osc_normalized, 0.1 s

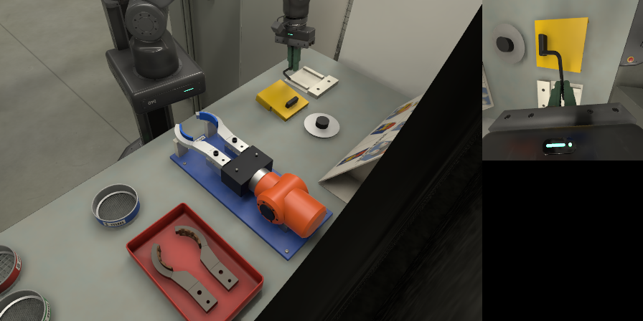R 348 347 93, 20 -3 -98, -90 -39 -17, 5. Base. Camera 1059 -277 723, -55 34 -76, 51 86 2

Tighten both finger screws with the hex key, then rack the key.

[-0.020, 0.049, -0.014, 0.043, -0.035, 0.001, 0.92, 0.000, 0.000, 0.000]
